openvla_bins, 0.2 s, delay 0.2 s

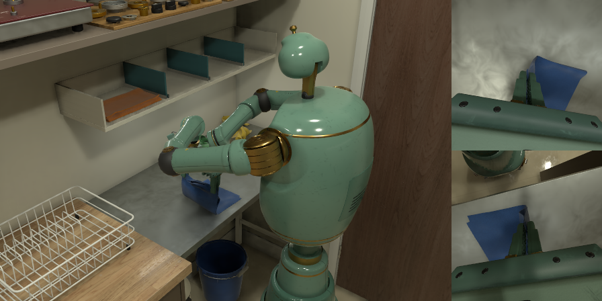R -42 149 1713, -7 92 38, -60 26 -75, 5. L -161 91 1784, -18 87 46, 61 -26 75, 4. Base. Camera 1919, -1 -88 -48

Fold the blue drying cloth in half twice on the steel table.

126 133 118 128 128 128 10 126 133 119 128 128 128 3 133 117 128
